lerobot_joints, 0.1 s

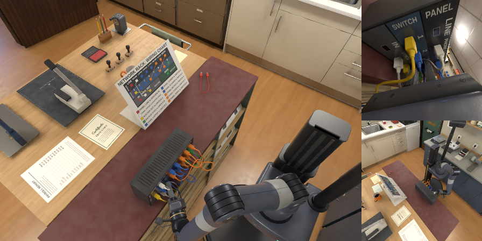R joints 35 63 92 91 -91 65, 280 -422 946, -59 -81 0, 0 0 100, 18. Torso joints 512. Base. Camera 574 -154 2005, -47 -33 -82, -58 82 0
{"j1.pos": 34.6, "j2.pos": 62.6, "j3.pos": 91.9, "j4.pos": 91.4, "j5.pos": -90.9, "j6.pos": 64.7, "grip.pos": 16, "t1.pos": 512.2, "forward.pos": 0.0, "left.pos": 0.0, "turn_left.pos": 0.0}

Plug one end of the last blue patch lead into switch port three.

{"j1.pos": 34.3, "j2.pos": 62.5, "j3.pos": 92.5, "j4.pos": 91.7, "j5.pos": -91.0, "j6.pos": 65.1, "grip.pos": 16, "t1.pos": 512.2, "forward.pos": 0.0, "left.pos": 0.0, "turn_left.pos": 0.0}
